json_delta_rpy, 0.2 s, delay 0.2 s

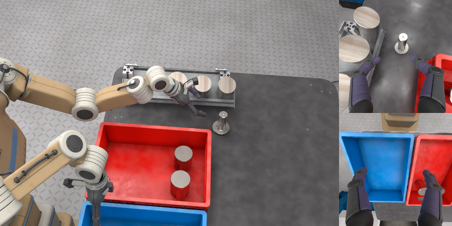R 407 -45 235, 0 0 -100, 0 100 0, 126, tips 0 -74 146, 0 74 147. L 665 431 135, 65 19 -74, 28 -96 0, 69, tips 0 43 146, 0 -42 146. Camera 631 -527 1329, -5 60 -80, 99 10 2

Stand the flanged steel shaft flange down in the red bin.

{"left": {"position": {"x": 15.2, "y": -1.3, "z": -1.0}, "rotation": {"roll": 0.9, "pitch": -4.8, "yaw": -2.9}}}
